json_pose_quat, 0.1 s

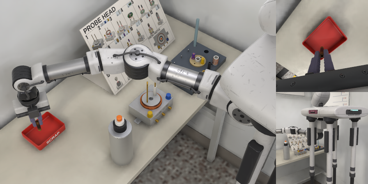R 788 423 94, 0 0 -100, -41 -91 0, 11. Base. Camera -97 766 1258, 48 -45 -76, -70 -72 -1
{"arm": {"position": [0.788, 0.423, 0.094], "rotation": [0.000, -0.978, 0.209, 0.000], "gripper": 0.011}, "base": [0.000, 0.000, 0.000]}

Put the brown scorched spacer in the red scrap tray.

{"arm": {"position": [0.791, 0.418, 0.085], "gripper": 0.008}}
